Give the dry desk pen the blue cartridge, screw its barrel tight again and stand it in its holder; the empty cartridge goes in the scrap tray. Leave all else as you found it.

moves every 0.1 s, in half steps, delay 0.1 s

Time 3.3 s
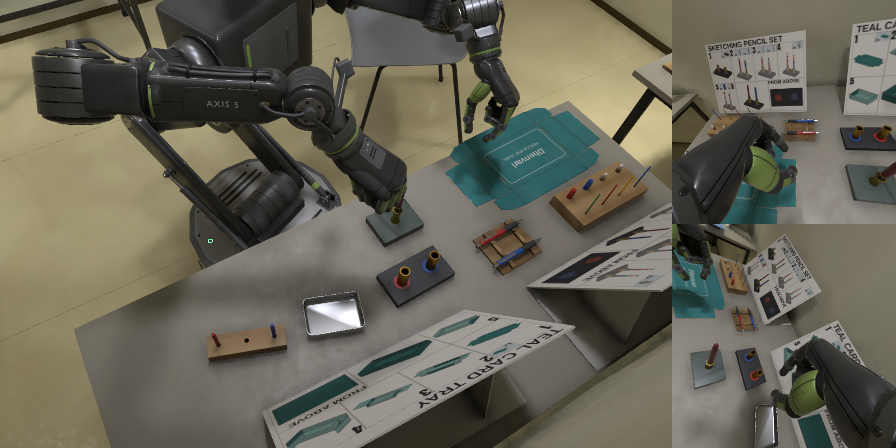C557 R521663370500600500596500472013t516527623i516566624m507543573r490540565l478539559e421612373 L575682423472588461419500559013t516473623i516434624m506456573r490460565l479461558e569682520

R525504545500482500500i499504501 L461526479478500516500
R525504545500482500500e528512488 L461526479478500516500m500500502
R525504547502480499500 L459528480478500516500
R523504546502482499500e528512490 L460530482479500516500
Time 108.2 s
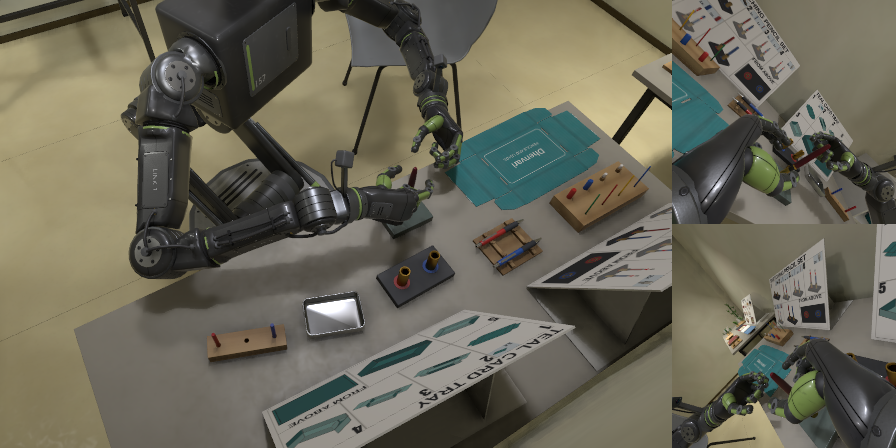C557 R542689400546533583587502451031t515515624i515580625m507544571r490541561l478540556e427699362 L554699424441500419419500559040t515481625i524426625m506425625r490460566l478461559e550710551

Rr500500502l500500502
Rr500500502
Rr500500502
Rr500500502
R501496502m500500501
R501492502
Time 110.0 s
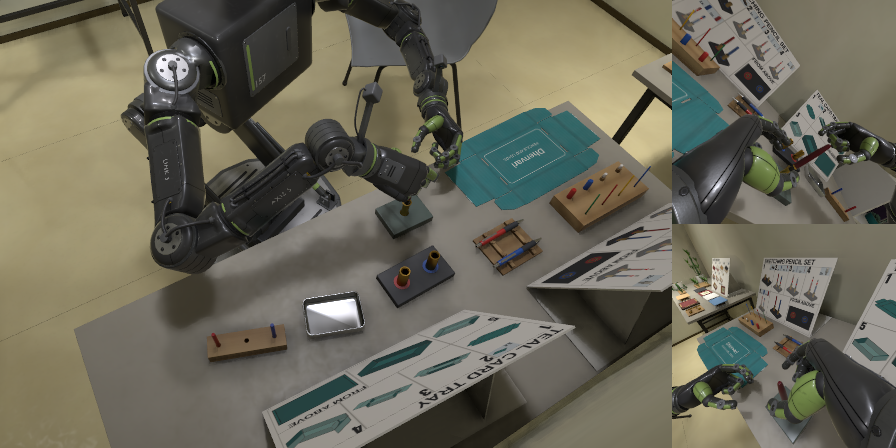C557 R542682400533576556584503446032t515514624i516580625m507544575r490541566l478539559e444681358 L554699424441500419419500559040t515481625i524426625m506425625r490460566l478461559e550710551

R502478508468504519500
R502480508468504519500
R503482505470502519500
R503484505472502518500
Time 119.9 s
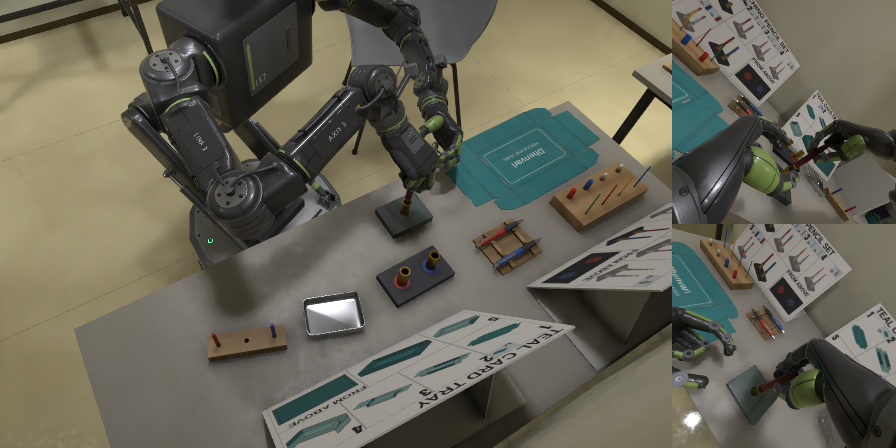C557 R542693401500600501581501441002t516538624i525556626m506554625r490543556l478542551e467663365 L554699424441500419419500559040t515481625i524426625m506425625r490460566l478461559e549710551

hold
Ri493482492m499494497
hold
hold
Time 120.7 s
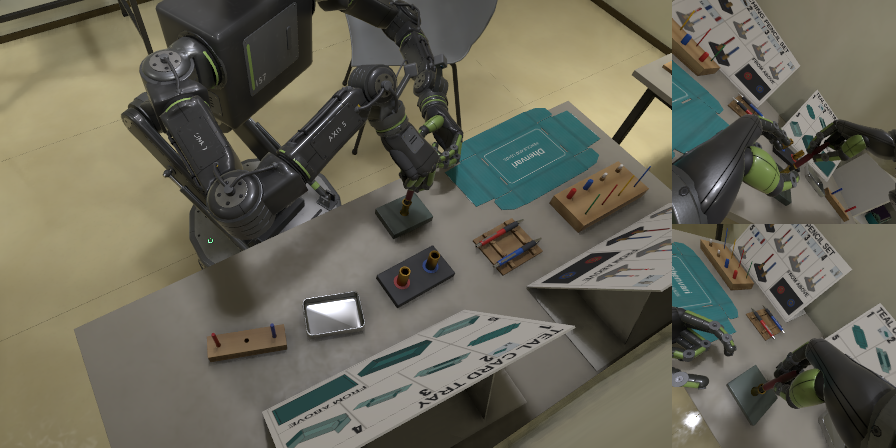C557 R543693401500600501581501441000t515539624i524558627m505550623r490543556l478542551e467663365 L554699424441500419419500559040t515481625i524426625m506425625r490460566l478461559e549710551

Ri496484494l500499500
hold
Rt500495500i500502500m501505501
Rt501494499i502504500m501504500
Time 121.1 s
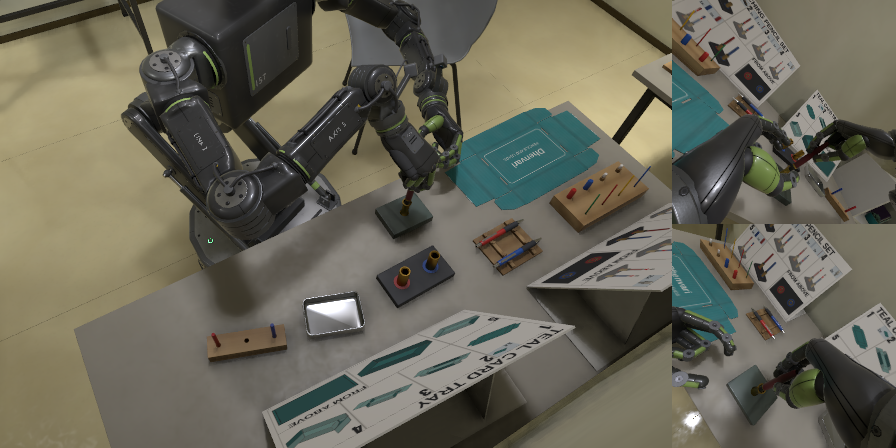C557 R542693401500600501581501441001t516539624i525558627m506551624r490544555l477542550e467663365 L554699424441500419419500559040t515481625i524426625m506425625r490460566l478461559e549710551

Rt502496498m501504500
Rt500493500i502503500m501504500
Rt499495501i501502500m501504500
Ri500501500m500505500
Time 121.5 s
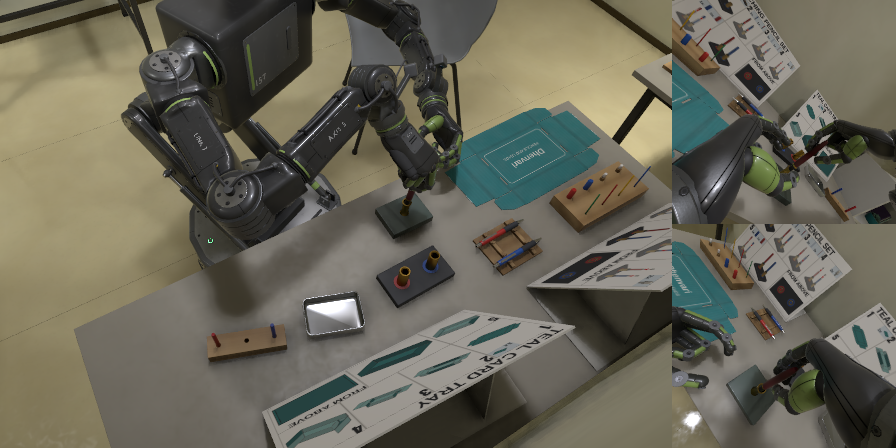C557 R542693401500600501581501441010t517533623i527563627m507555623r490544555l477542550e467663365 L554699424441500419419500559040t515481625i524426625m506425625r490460566l478461559e549710551

Rt499499501i498499500m499506501
Rt499500500i498499499m499507502
Rt499500500i498501499m498505501
Ri498502500m498503501
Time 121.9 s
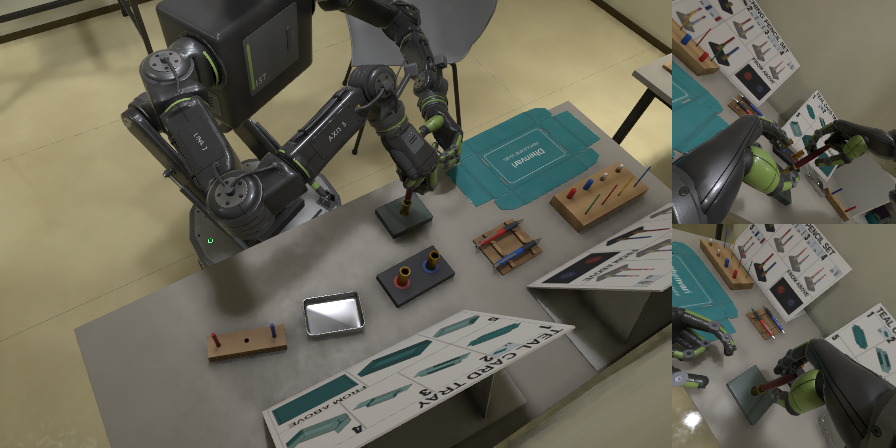C557 R542693401500600501581501441018t516529624i526563627m506562624r490544555l477542550e467663365 L554699424441500419419500559040t515481625i524426625m506425625r490460566l478461559e549710551

Ri498501499
Ri498500499
Ri498500499
Rt500505500i498496500m500495500
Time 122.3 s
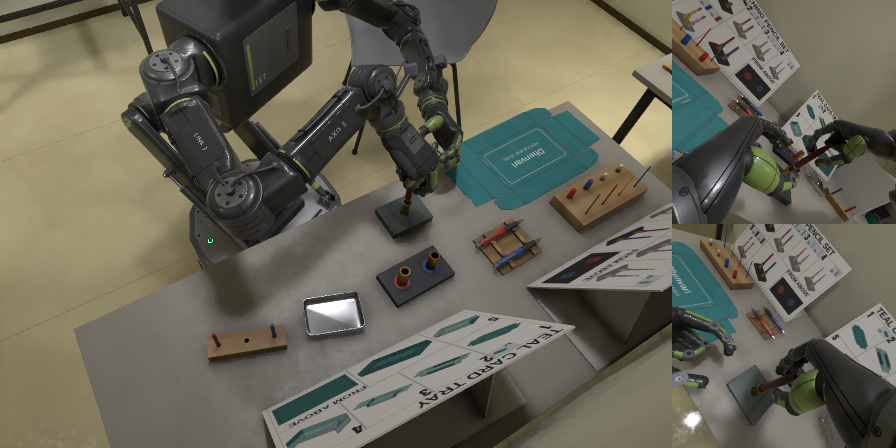C557 R542693401500600501581501441020t515529624i523564625m504565625r490544555l477542550e467663365 L554699424441500419419500559040t515481625i524426625m506425625r490460566l478461559e549710551

Rt501507500m499496500
Rm499496500
Ri499496500m500496500
Rt500503500m500496500
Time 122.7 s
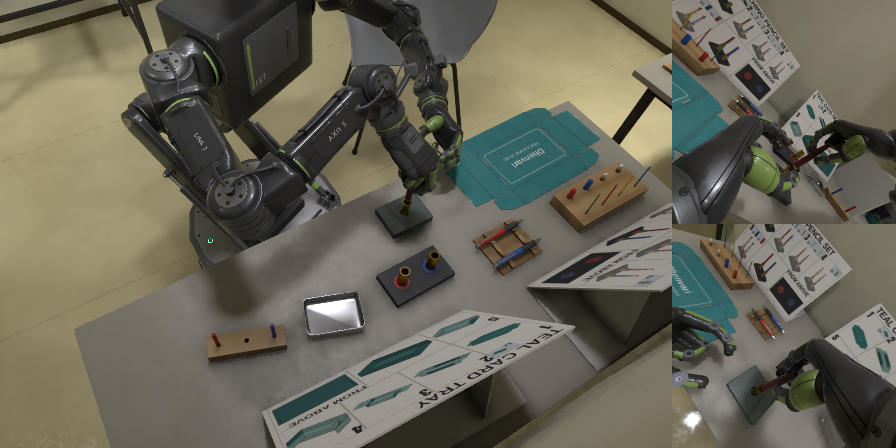C557 R542693401500600501581501441011t516535624i521561625m504561625r490544555l477542550e467663365 L554699424441500419419500559040t515481625i524426625m506425625r490460566l478461559e549710551

Rt500505500m500496500
Rt500507499i500496500
Rt500508499
Rt500508498i501495499
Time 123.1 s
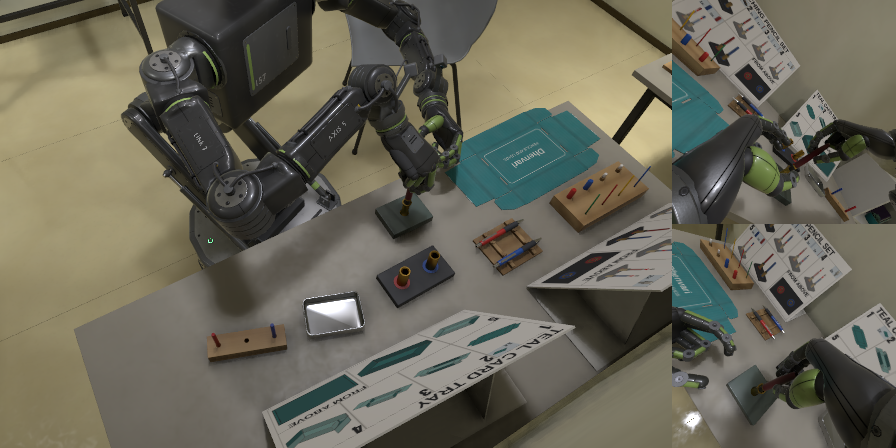C557 R542692401500600501581501441007t515536625i521561626m504556626r490544555l477542550e467663365 L554699424441500419419500559040t515481625i524426625m506425625r490460566l478461559e549710551

Rt500506498i500493498
hold
hold
hold
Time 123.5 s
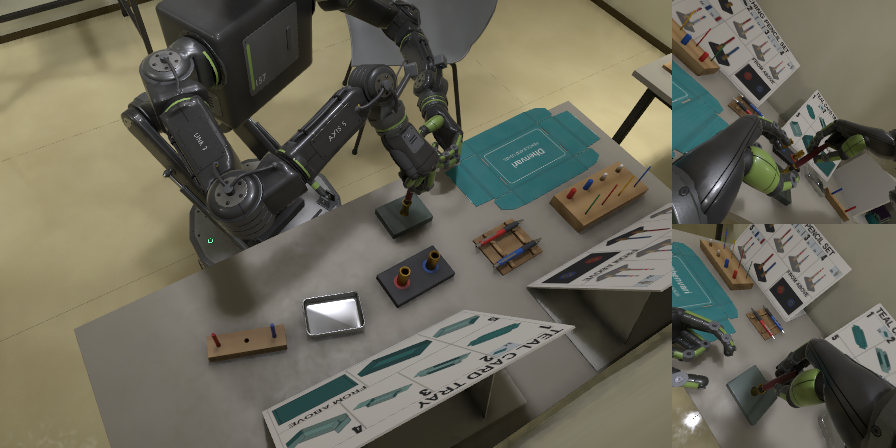C557 R543692401500600501581501441005t514538625i522560627m504556625r490544555l477542550e467663365 L554699424441500419419500559040t515481625i524426625m506425625r490460566l478461559e549710551

Rt500499499
hold
Rt501499499
Rt502503499
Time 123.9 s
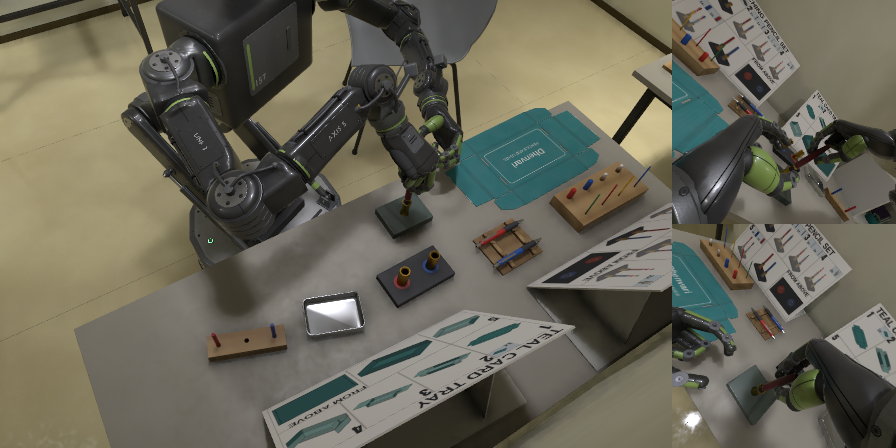C557 R542693401500600501581501441008t513534624i522557626m504556625r490544555l477542550e467663365 L554699424441500419419500559040t515481625i524426625m506425625r490460566l478461559e549710551

Rt503506499i500496499
Rt503510499i500495499
hold
hold
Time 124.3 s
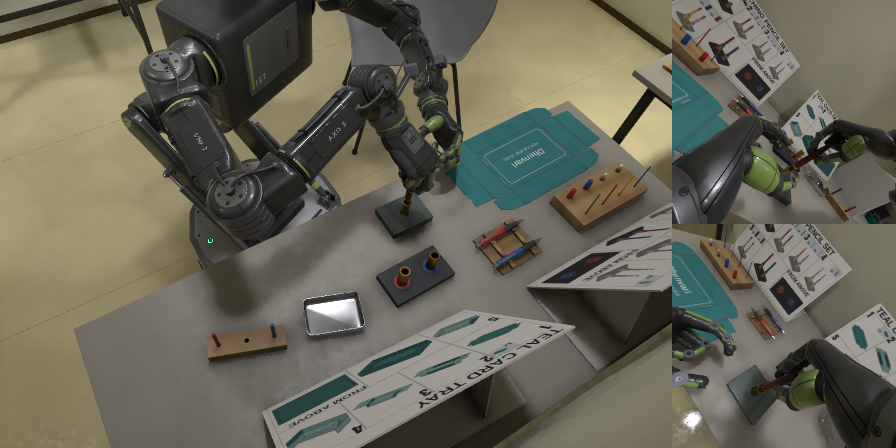C557 R542693401500600501581501441006t515535625i522558626m504556625r490544555l477542550e467663365 L554699424441500419419500559040t515481625i524426625m506425625r490460566l478461559e549710551

Rt501502499
hold
Rt500493499i500501500m500505500
Rt500489499
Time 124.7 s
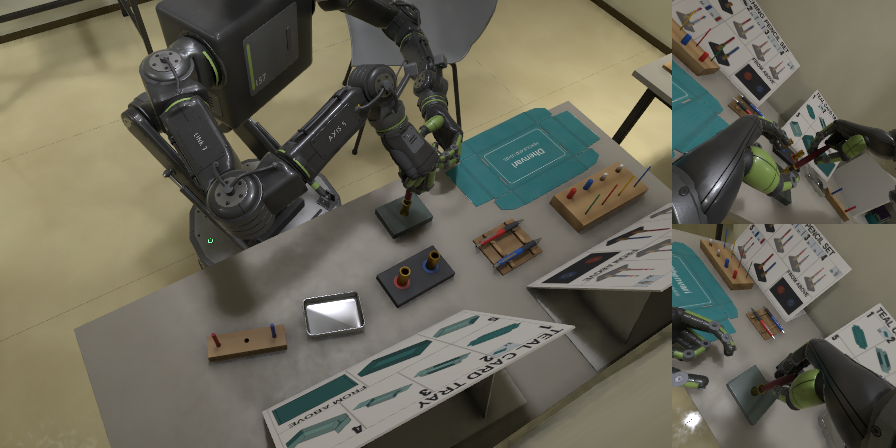C557 R542692401500600501581501441008t514534625i522557626m504556625r490544555l477542550e467663365 L554699424441500419419500559040t515481625i524426625m506425625r490460566l478461559e549710551

Rt500486498i500504501
Rt500494500
Rt500503501i499502500
Rt500507501i499503500
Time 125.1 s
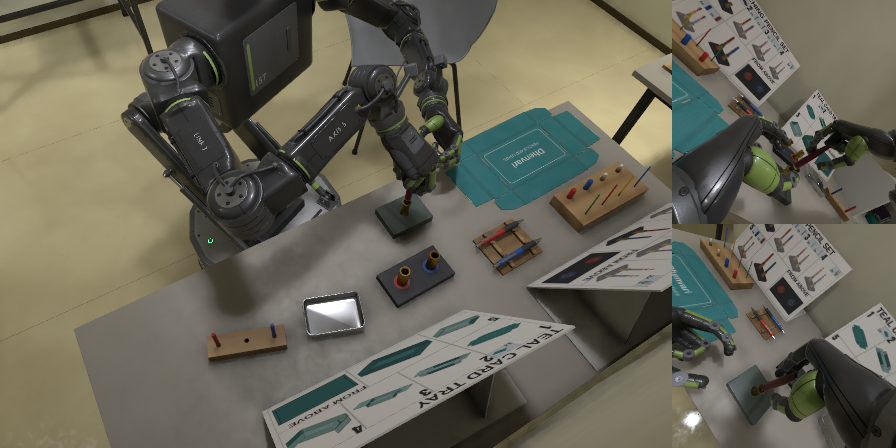C557 R542693401500600501581501441023t514522624i522561627m504561625r490544555l477542550e467663365 L554699424441500419419500559040t515481625i524426625m506425625r490460566l478461559e549710551

Ri499504500
Rt500504500i500502499
hold
Ri500498499
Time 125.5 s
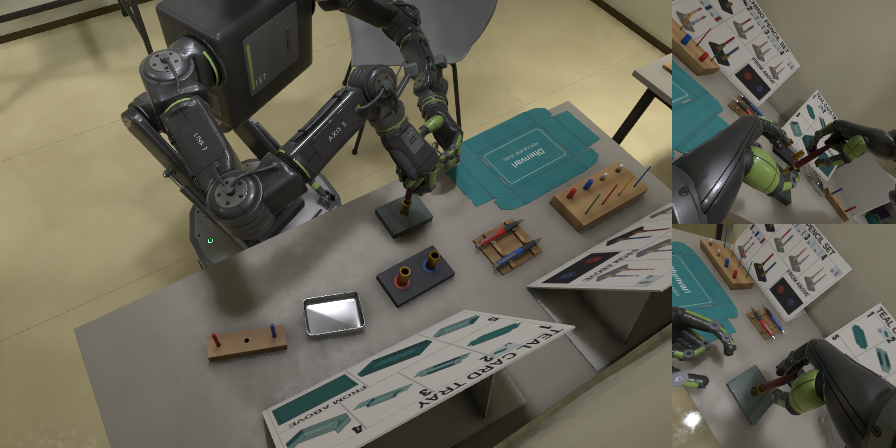C557 R542693401500600501581501441018t515529625i521563626m504561626r490544555l477542550e467663365 L554699424441500419419500559040t515481625i524426625m506425625r490460566l478461559e549710551

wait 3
R499498502
R501498504
R501496504
hold
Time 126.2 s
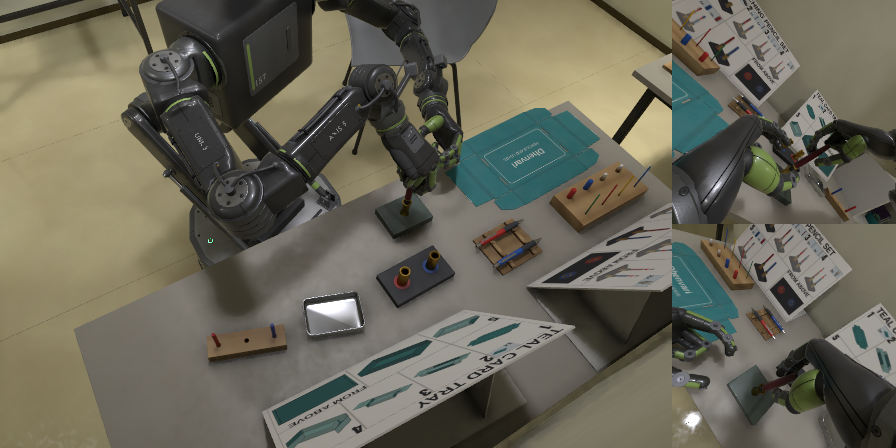C557 R543693401500600501581501441016t515530625i521562626m504561626r490544555l477542550e468663365 L554699424441500419419500559040t515481625i524426625m506425625r490460566l478461559e549710551

hold
hold
Rt501505500i500495500m500496500
hold
hold
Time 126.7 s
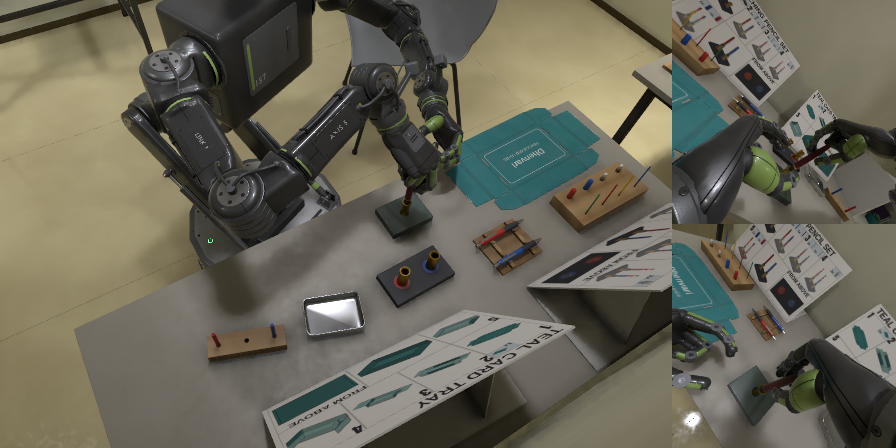C557 R543692401500600501581501441012t515532625i521560626m504559626r490544555l477542550e468663365 L554699424441500419419500559040t515481625i524426625m506425625r490460566l478461559e549710551

hold
Rt500503499i499497498
Rt500504499i499498499
Rt500505499i499498499
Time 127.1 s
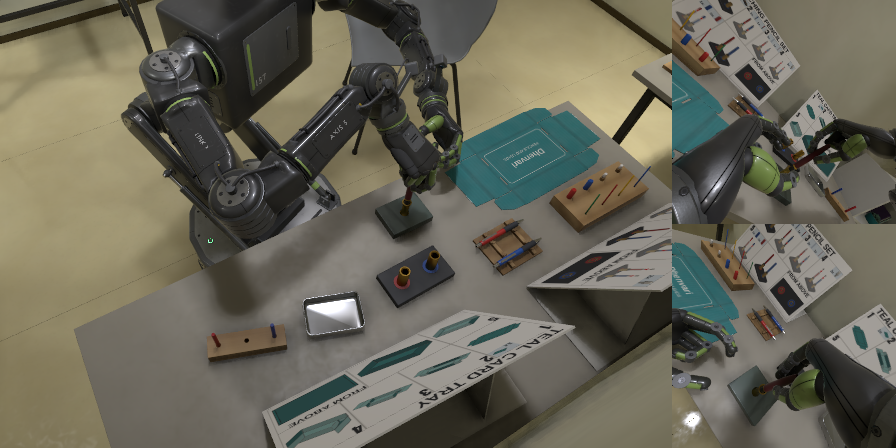C557 R543692401500600501581501441008t515534625i521557626m504557626r490544555l477542550e468663365 L554699424441500419419500559040t515481625i524426625m506425625r490460566l478461559e549710551

Rt500505498i500497498
Rt500506498i500496498m501499499
Ri501495498
hold
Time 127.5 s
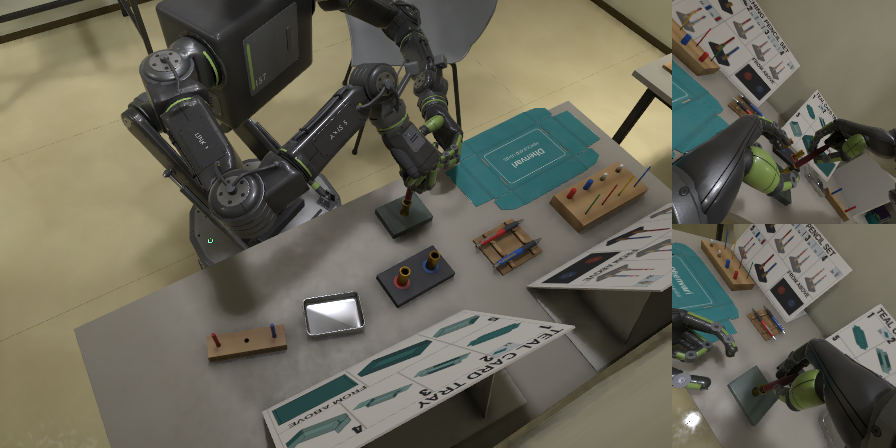C557 R543692401500600501581501441007t515536624i521558625m504558625r490544555l477542550e468663365 L554699424441500419419500559040t515481625i524426625m506425625r490460566l478461559e549710551

hold
Rt500504500i499493499m499495500
Rt501506501i498493499m499492500
Rt501508500
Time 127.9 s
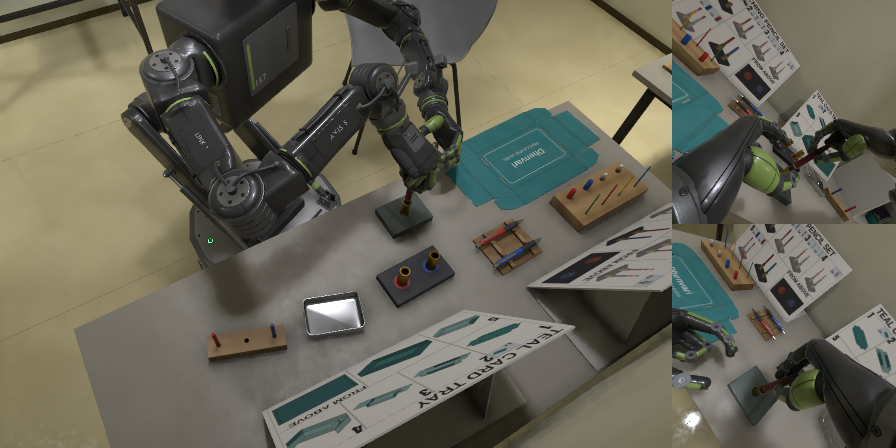C557 R543692401500600501581501441006t514535625i522556625m504556626r490544555l477542550e468663365 L554699424441500419419500559040t515481625i524426625m506425625r490460566l478461559e549710551

Rt502512499i498493499m500492499
Rt503516496i499493499m501493497
Rt503517494i500492498m502495496
hold
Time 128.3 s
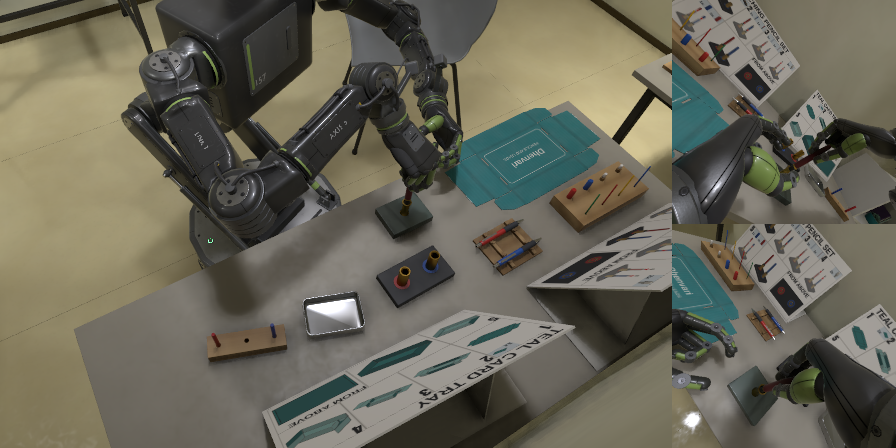C557 R543692401500600501581501441004t515535627i520556627m503554627r490544555l477542550e468663365 L554699424441500419419500559040t515481625i524426625m506425625r490460566l478461559e549710551

hold
Rt499503497i501504500m500500498
Rt499505496i502507501
Rt499506495m499499497
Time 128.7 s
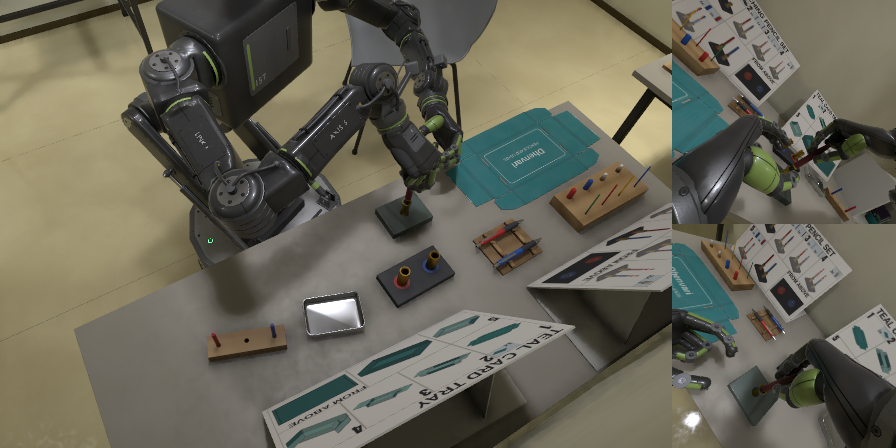C557 R543692401500600501581501441006t515536625i521558627m504556626r490544555l477542550e468663365 L554699424441500419419500559040t515481625i524426625m506425625r490460566l478461559e549710551

Rt499508496i502502499m500496497
Rt499507498i499494498m500494497
Rt498506501i498493498m501492499
hold
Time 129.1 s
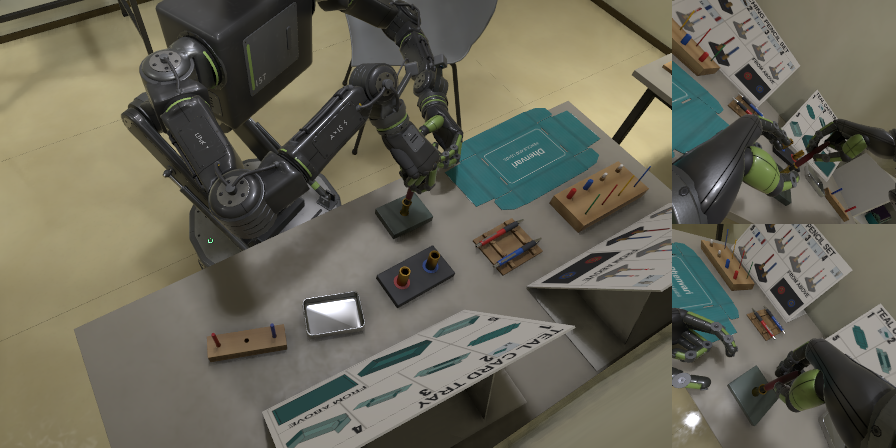C557 R543692401500600501581501441004t515539623i522560626m503556624r490544555l477542550e468663365 L554699424441500419419500559040t515481625i524426625m506425625r490460566l478461559e549710551

Rt497500502i499492498m501498501
Ri499491498m502498500
Rt498504499i499491498m502497499
Rt500508497i499491497m501496497
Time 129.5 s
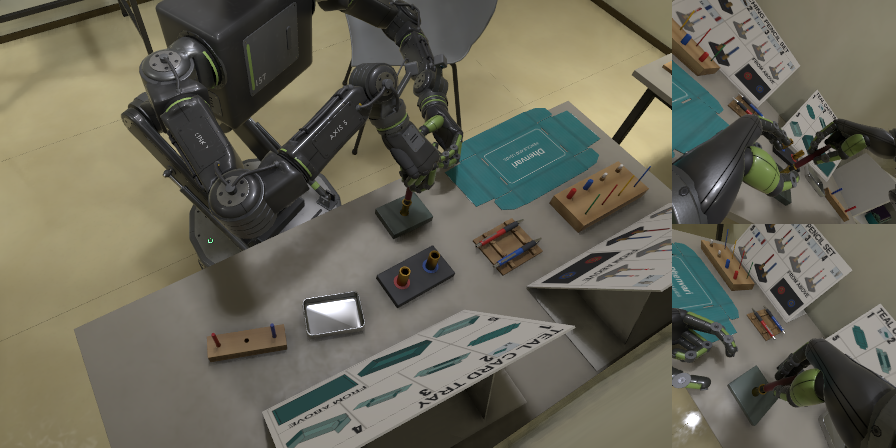C557 R543692401500600501581501441006t513534626i521555626m505555627r490544555l477542550e468663365 L554699424441500419419500559040t515481625i524426625m506425625r490460566l478461559e549710551

Rt501510496i499491497m500495496
Rt502510495i499494497m499495496
hold
hold
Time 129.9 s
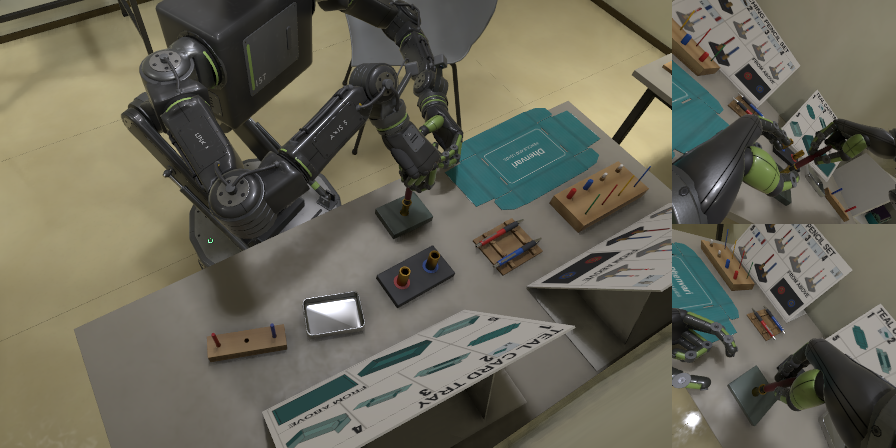C557 R543692401500600501581501441005t512534624i521553625m504555625r490544555l477542550e468663365 L554699424441500419419500559040t515481625i524426625m506425625r490460566l478461559e549710551

hold
hold
hold
hold
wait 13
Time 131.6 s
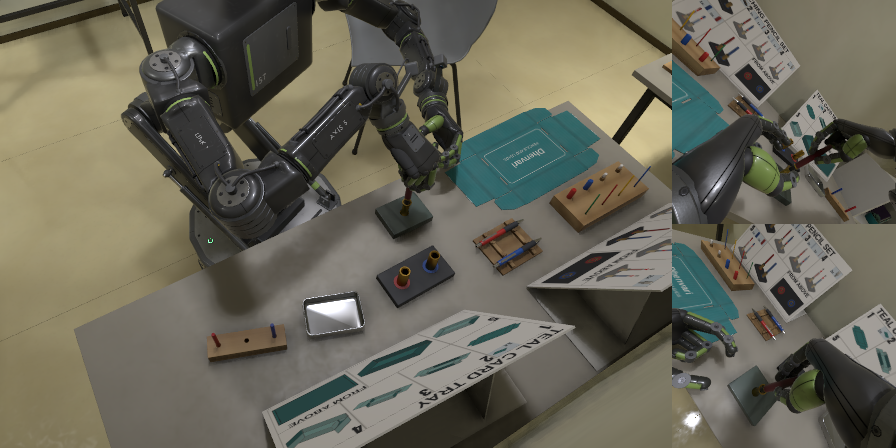C557 R543692401500600501581501441005t512534624i520553625m504554624r490544555l477542550e468663365 L554699424441500419419500559040t515481625i524426625m506425625r490460566l478461559e549710551

Rt501502500i501501500m500500501
Rt503515498i501502501m501500502
Ri502502501m501500502
Rm501498501
Ri500495499m500494498
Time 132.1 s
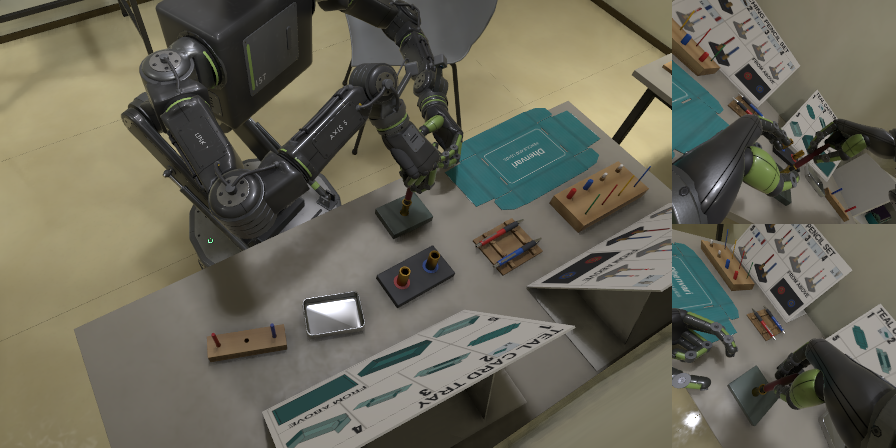C557 R543692401500600501581501441005t514538625i522558627m504558627r490544555l477542550e468663365 L554699424441500419419500559040t515481625i524426625m506425625r490460566l478461559e549710551

Rt502511498i498493498m500492496
hold
hold
hold
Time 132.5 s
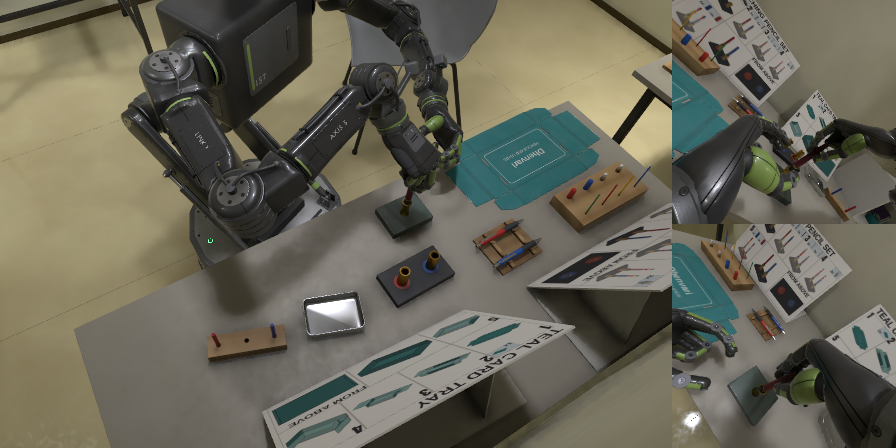C557 R543692401500600501581501441004t515538626i522558627m504557627r490544555l477542550e468663365 L554699424441500419419500559040t515481625i524426625m506425625r490460566l478461559e549710551

hold
hold
hold
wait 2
Rt501506498i500496499m500496498
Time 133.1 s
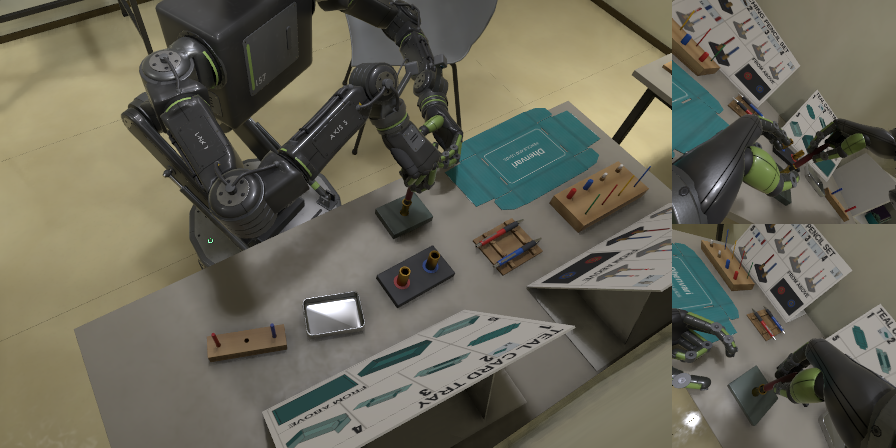C557 R543692401500600501581501441004t515538626i522558627m504557627r490544555l477542550e468663365 L554699424441500419419500559040t515481625i524426625m506425625r490460566l478461559e549710551

Rt500501500i500499500m500499500
Rt500498500i500502500m500502500
Rt500496500i499504500m500504500
Rt500491499i500509499m500509499r500499502l500499501
Rt500490498i500509498m501510498r500499504l501497503
Rt500494499i502503499m502504499r500497507l501499504
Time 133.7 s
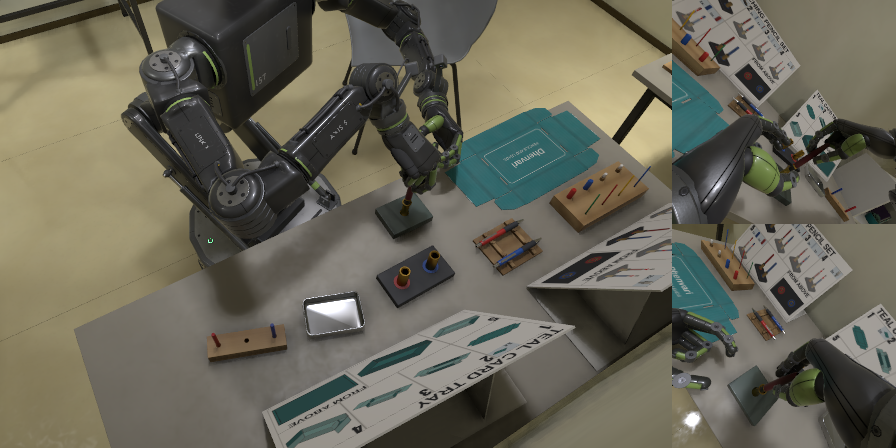C557 R543692401500600501581501441013t515533626i521562627m504561627r490543555l477541550e468663365 L554699424441500419419500559040t515481625i524426625m506425625r490460566l478461559e549710551

Rt500499499r500499504l501499506
Ri501497500m501498500r500497504l501500505
Rr500498503
Rt500501500i500499500m501499500r500499503
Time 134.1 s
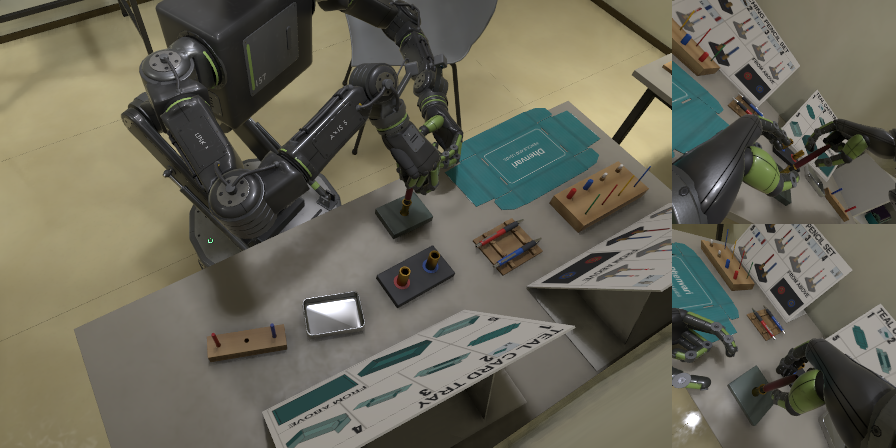C557 R543692401500600501581501441022t515528624i523565626m506565626r490541562l478539557e468663365 L554699424441500419419500559040t515481625i524426625m506425625r490460566l478461559e549710551

Rr500500502l500500502
hold
Rt500505500i500494500m500494500r500501502
hold
Rt500505500i500494500m500494500
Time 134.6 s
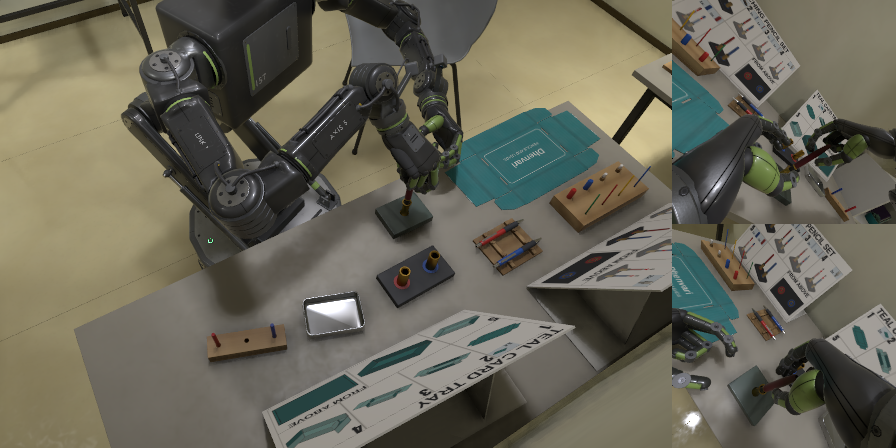C557 R543692401500600501581501441018t515530624i523563626m507563626r490540565l479539559e468663365 L554699424441500419419500559040t515481625i524426625m506425625r490460566l478461559e549710551

Rt500505500i500494500m500494500
Rt500505500i500494500m500494500
Rt500500499i500493499m500499499
Rt500505498i500498499m500497498
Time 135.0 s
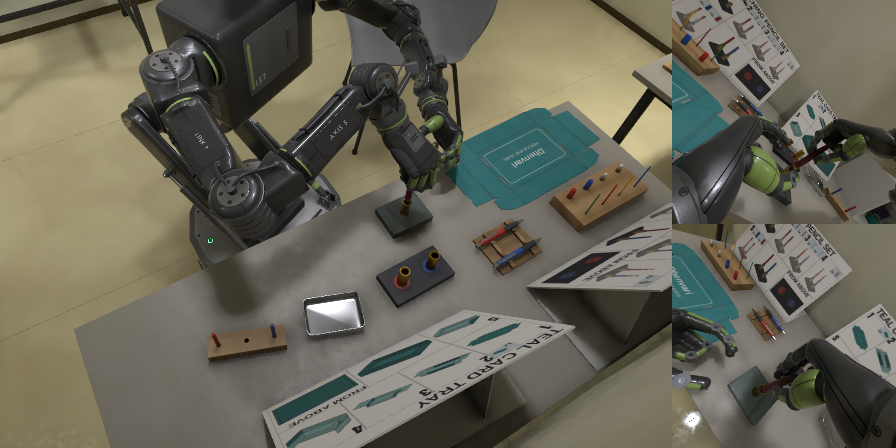C557 R543692401500600501581501441007t515534625i524556626m507557627r490540566l479539560e468663365 L554699424441500419419500559040t515481625i524426625m506425625r490460566l478461559e549710551

Rt501510496i499498498m499496497r500500498l500500498
Rt501510497i499499499r500500497l501500497
hold
Rt501507499i499496499r500500497l501500498
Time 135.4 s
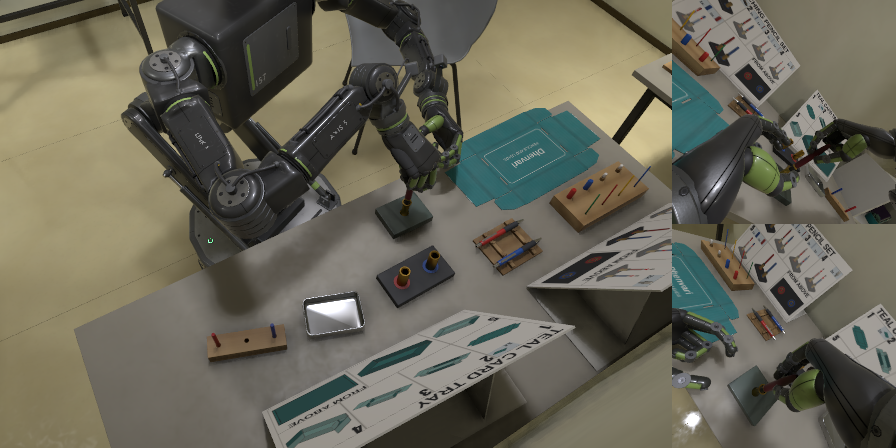C557 R543692401500600501581501441006t515535624i524555625m506556625r490540565l479539558e468663365 L554699424441500419419500559040t515481625i524426625m506425625r490460566l478461559e549710551

Rr500500497l500500498
hold
Rr500500497l500500498
hold
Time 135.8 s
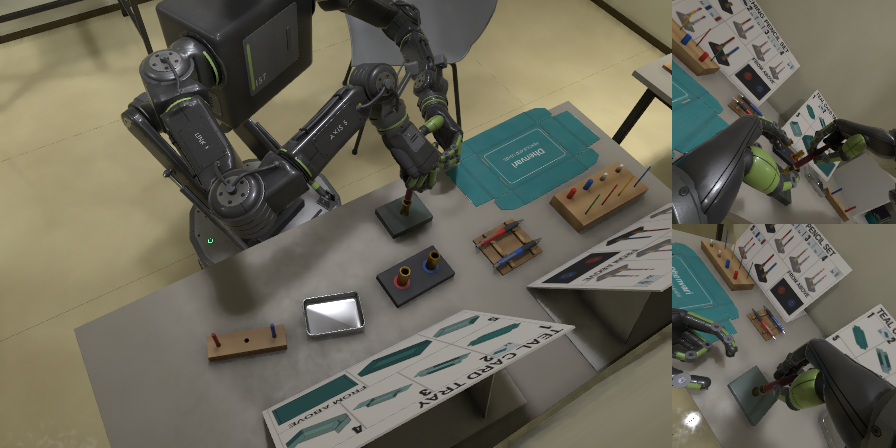C557 R543692401500600501581501441006t515535625i523555626m506556625r490540561l479539555e468663365 L554699424441500419419500559040t515481625i524426625m506425625r490460566l478461559e549710551

hold
R498494499t500509497m500495498r500501499l500501499 L497498497t500494500i500505500m500505500
R496490499t500511496i499495498r500501498l500501498 L495498491
R496488499 L492498488i500505500m500505500
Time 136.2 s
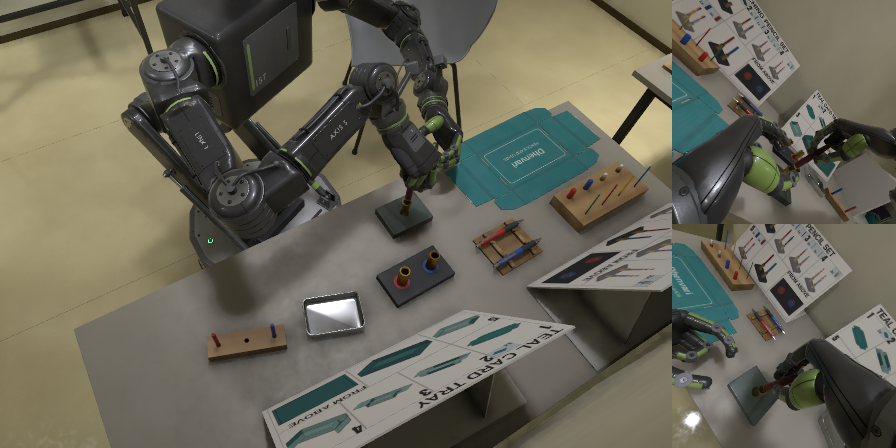C557 R543692401500600501581501441005t515535625i523555626m506556625r490541559l479540553e468663365 L554699423441500419419500559035t515478625i524428625m506428625r490460566l478461559e549711550

R496486501m500494498r499501498l500501498 L492500486t500496499i500501500m500501500
R498484501 L491500482t500492498i500503499m500503499r500500498l501500499
R501482502 L490500480t499500500i500501500m500501500r500500501l501500500
R501482502r500501499e502484501 L488502480t500502500r500500501
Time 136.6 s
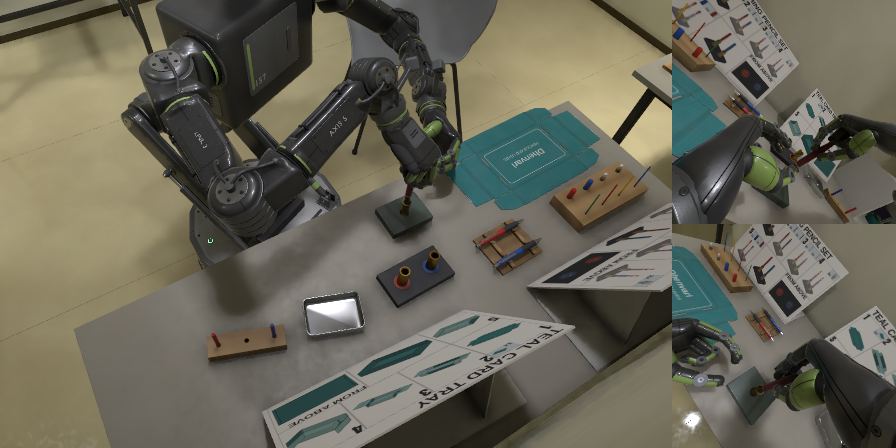C557 R543689401500600501581501441005t515536624i524555625m506556626r490542557l478541551e468662365 L552699420441500419419500559024t515471623i524432625m506432625r490460565l479461559e549713547

R498484501 L490502480t500504501e489524476
R498484501 L490502478
R499484502 L492504477
R498480501 L492498477
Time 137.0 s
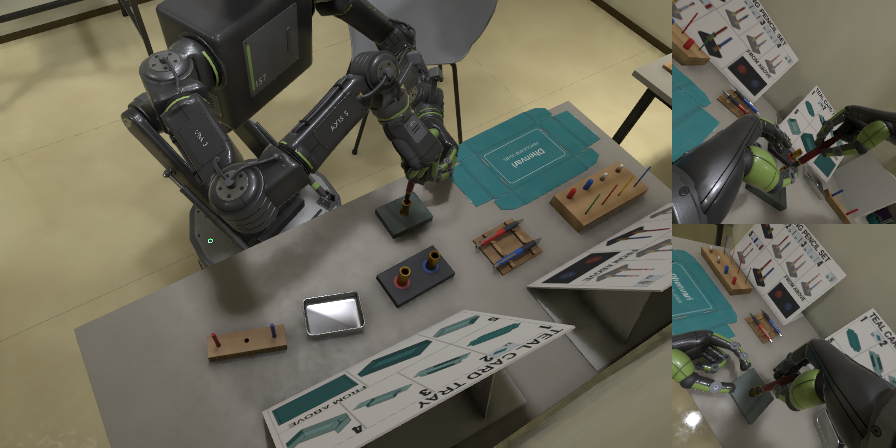C557 R543686402500600501581501441005t515536624i524555625m506556626r490542556l478541551e469660366 L550700415441500419419500559028t515475624i524432625m506432625r490460566l479461559e546719541

R498486499 L490502480
R498486499 L491502482
R498488501 L491502484
L491500484
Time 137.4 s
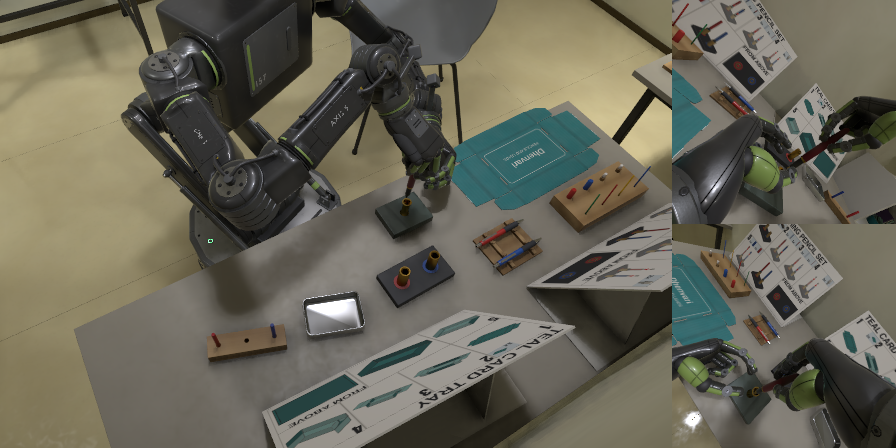C557 R543683401500600501581501441005t515536624i524555625m506556626r490542556l478541551e469658366 L549701410441500419419500559028t515475624i524432625m506432625r490460566l479461559e545722536

L492498486
L494498487
L495500491
L497500495
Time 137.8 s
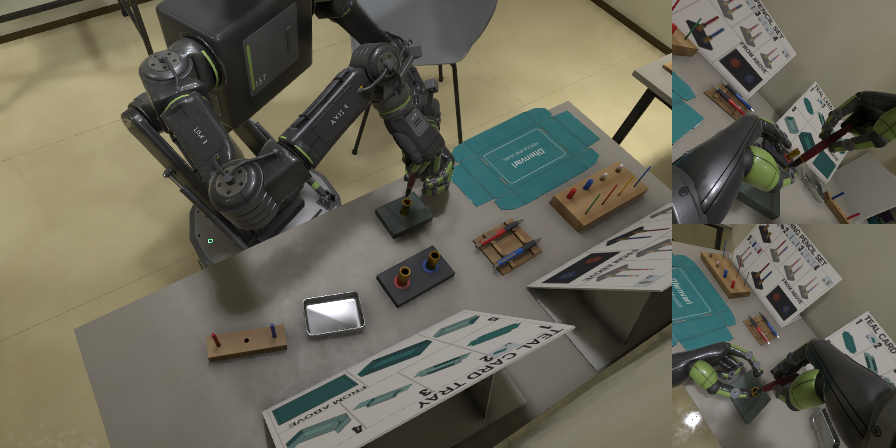C557 R543683401500600501581501441005t515536624i524555625m506556626r490542556l478541551e469658366 L548701407441500419419500559028t515475624i524432625m506432625r490460566l479461559e543724532

hold
hold
L496498499t500496500i500504500m500504500
L491498496t501495499i500502499m500502499r500500499
L488498495t500497500i500503500m500503500r501500500
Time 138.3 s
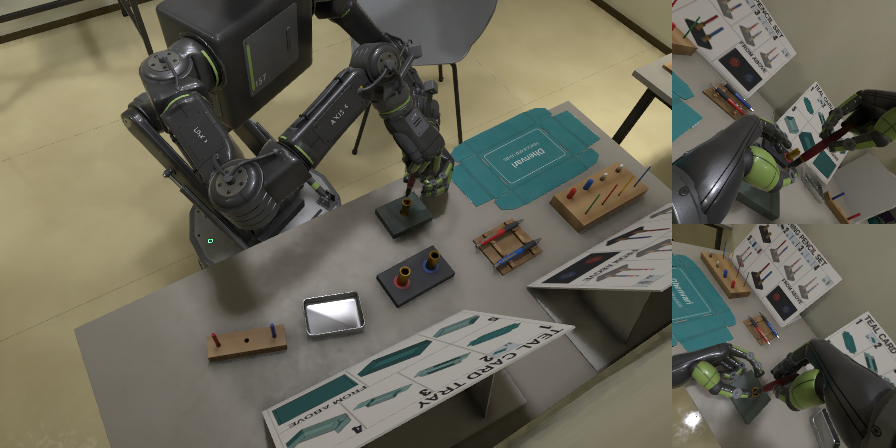C557 R543683401500600501581501441005t515536624i524555625m506556626r490542556l478541551e469658366 L547702406441500419419500559026t515474624i524433625m506432625r490460566l479461559e543724531

L488498493t500496499i500502500m500501500r500500499
L489496491t500500501i500501501m500501501r500500501
L489496491t500496499i500501499m500502499r500500499
L490500494t500502500i500501500m500499500r500500501
